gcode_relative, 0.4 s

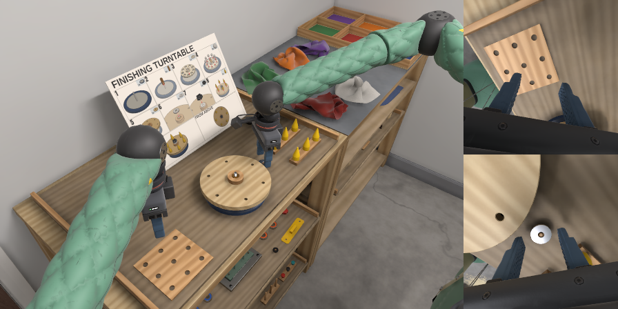R 723 15 49, 0 0 -100, 93 -36 0, 48. L 643 402 134, 0 1 -100, 93 -36 0, 55. Camera 162 564 761, 59 -45 -67, -61 -80 0

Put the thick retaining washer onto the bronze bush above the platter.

T1 G91 G1 X0.0 Y0.2 Z-14.8
T2 G91 G1 X0.5 Y-0.6 Z-0.1
